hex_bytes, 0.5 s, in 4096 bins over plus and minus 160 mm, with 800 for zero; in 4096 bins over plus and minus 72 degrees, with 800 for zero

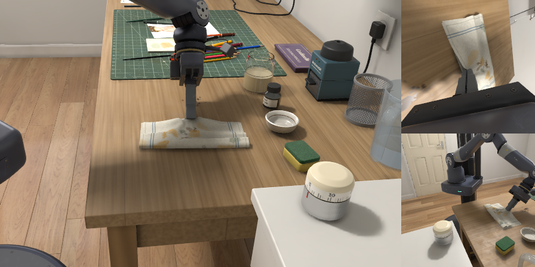R 1 445 785, 5 79 -61, 6 -62 -78, 1. Camera 1229, 3 53 85, 100 -5 0

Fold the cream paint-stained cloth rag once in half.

7FE7FD7DE8067FE80ADCF
